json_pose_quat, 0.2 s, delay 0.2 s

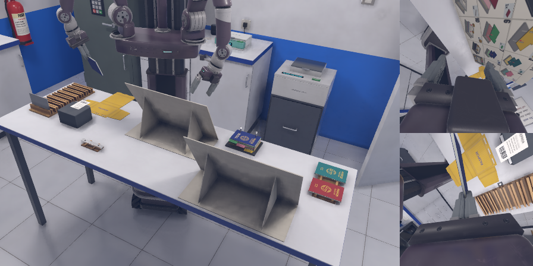R 166 -351 283, -16 28 -95, 70 -64 -31, 5. L 313 263 212, 5 -43 -90, 60 -71 37, 94. Base. Camera 1700 409 915, -82 -8 -56, -12 99 3
{"right": {"position": [0.166, -0.351, 0.283], "rotation": [0.162, -0.906, -0.390, 0.017], "gripper": 0.005}, "left": {"position": [0.313, 0.263, 0.212], "rotation": [0.215, 0.924, 0.312, -0.043], "gripper": 0.094}, "base": [0.000, 0.000, 0.000]}

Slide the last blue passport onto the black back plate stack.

{"right": {"position": [0.205, -0.261, 0.301], "rotation": [0.235, -0.927, -0.291, 0.034], "gripper": 0.000}, "left": {"position": [0.301, 0.196, 0.241], "rotation": [0.264, 0.929, 0.252, -0.057]}}
